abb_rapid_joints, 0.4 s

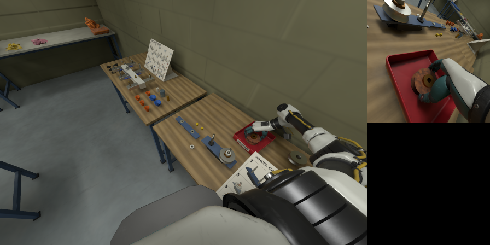R joints -5 67 62 110 -68 -87, 303 -600 29, 0 0 -100, 68 73 0, 66, tips 15 5 125, 24 87 125, 6 84 126, -11 43 56, -22 42 51. Torso joints 443. Base. Head -22 50. Camera 62 -37 692, 60 -24 -77, -37 -93 0
MoveAbsJ [-5.1,67.0,61.7,110.1,-68.2,-86.8], vmax, fine, tool0;
g_MoveTo 66.0;
Set_thumb [15.4,4.6,124.6];
Set_index [23.6,87.4,125.5];
Set_middle [6.3,83.8,125.6];
Set_ring [-10.5,42.7,55.8];
Set_little [-21.8,41.7,51.2];
Set_torso [443.3];
Set_base [0.0,0.0,0.0];
Set_head [-22.0,50.0];

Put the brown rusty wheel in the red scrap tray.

MoveAbsJ [-4.3,66.5,60.9,109.6,-68.7,-87.2], vmax, fine, tool0;
g_MoveTo 59.7;
Set_thumb [15.6,3.7,124.6];
Set_index [23.8,88.4,125.4];
Set_middle [6.3,84.9,125.6];
Set_ring [-10.7,43.0,55.4];
Set_little [-21.0,40.8,52.0];
Set_base [-0.1,-0.1,0.0];
